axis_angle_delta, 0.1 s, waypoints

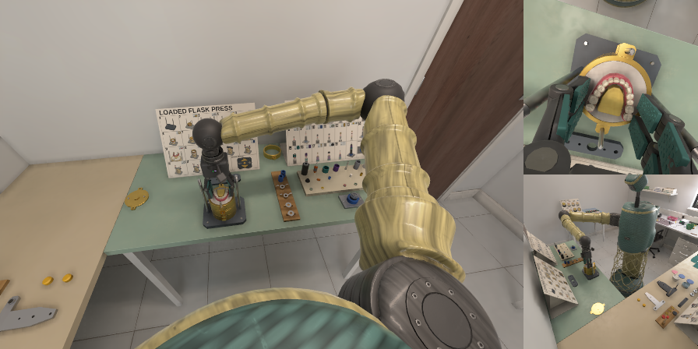R 608 -194 904, 1 -1 -100, 43 90 0, 61. Base. Head -33 44. Camera 119 -46 1451, 60 -40 -70, -55 -83 0

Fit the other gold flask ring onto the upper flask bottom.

position: 0.0 -0.1 5.2; rotation: 0.10 0.92 -0.38 0.9
base: 0.0 0.0 0.0
head: 0.1 0.0
